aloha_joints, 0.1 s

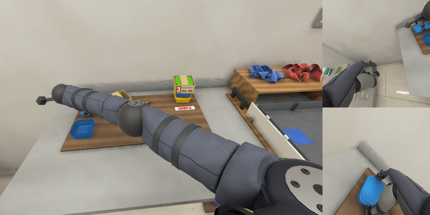R joints 80 -9 -78 22 27 -66 64, 791 -76 33, 14 -19 -97, 90 -38 21, 83, tips 14 -3 124, 24 95 125, 6 95 125, -10 40 62, -21 40 56. L joints 74 64 -44 110 70 -94 37, 528 333 216, -3 0 -100, -100 -2 3, 0, tips 33 -78 95, 28 -110 122, 5 -40 64, -10 -37 59, -22 -38 55. Torso joints 601. Base. Head -34 40. Camera 120 -48 502, 63 -43 -64, -56 -83 0
[1.288, 1.113, -0.775, 1.913, 1.215, -1.649, 0.651, 0.00, 0.033, -0.078, 0.095, 0.028, -0.110, 0.122, 0.005, -0.040, 0.064, -0.010, -0.037, 0.059, -0.022, -0.038, 0.055, 1.398, -0.160, -1.357, 0.383, 0.466, -1.147, 1.124, 0.87, 0.014, -0.003, 0.124, 0.024, 0.095, 0.125, 0.006, 0.095, 0.125, -0.010, 0.040, 0.062, -0.021, 0.040, 0.056, 0.601, 0.000, 0.000, 0.000, -0.599, 0.698]

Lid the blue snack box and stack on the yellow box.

[1.289, 1.111, -0.776, 1.910, 1.214, -1.649, 0.650, 0.00, 0.033, -0.078, 0.095, 0.028, -0.110, 0.122, 0.005, -0.040, 0.065, -0.010, -0.037, 0.059, -0.022, -0.038, 0.055, 1.395, -0.164, -1.361, 0.372, 0.461, -1.138, 1.127, 0.71, 0.015, 0.015, 0.125, 0.023, 0.088, 0.126, 0.006, 0.088, 0.125, -0.010, 0.041, 0.057, -0.021, 0.040, 0.052, 0.601, 0.000, 0.000, 0.000, -0.599, 0.697]
